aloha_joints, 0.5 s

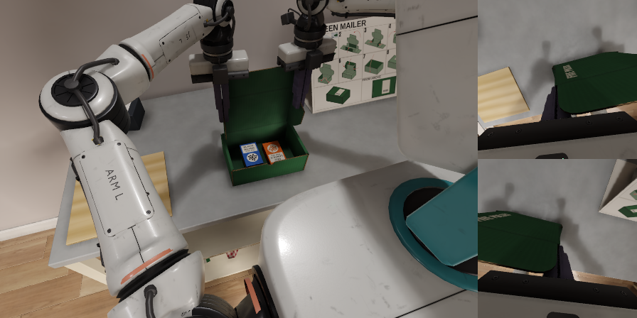R joints 120 16 -119 73 -55 85 44, 517 -109 193, -5 -2 -100, 5 -100 1, 2. L joints 107 19 -97 70 -73 97 42, 528 106 193, -5 2 -100, -15 -99 -1, 2. Torso joints 331. Base. Camera 43 195 624, 60 -16 -78, -29 -96 -3
[1.870, 0.323, -1.688, 1.214, -1.269, 1.697, 0.739, 0.02, 2.103, 0.287, -2.072, 1.279, -0.955, 1.484, 0.764, 0.02, 0.331, 0.000, 0.000, 0.000]

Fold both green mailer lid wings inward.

[1.924, 0.482, -1.750, 1.632, -1.454, 1.427, 1.158, 0.03, 2.248, 0.365, -2.178, 1.670, -1.151, 1.136, 1.201, 0.04, 0.331, 0.000, 0.000, 0.000]
